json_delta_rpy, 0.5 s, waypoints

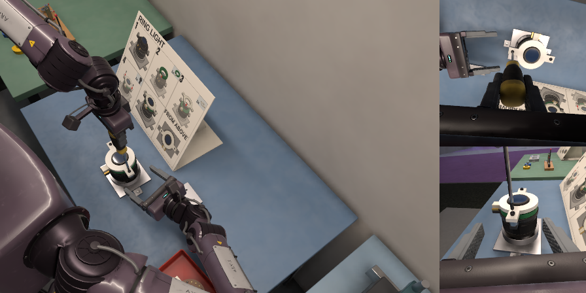R 322 -28 989, 1 98 -21, 100 -1 0, 84. L 323 22 1159, 0 0 -100, 12 99 0, 28. Base. Camera 73 -474 1937, 43 32 -85, 64 -77 4

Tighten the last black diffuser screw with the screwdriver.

{"right": {"position": {"x": -0.2, "y": 0.2, "z": -0.1}}, "left": {"position": {"x": -0.3, "y": -0.2, "z": 0.9}, "rotation": {"roll": 0.0, "pitch": -0.1, "yaw": 62.1}, "grip": 0.00}, "base": {"forward": 0.0, "left": -0.1, "turn_left": 0.0}}
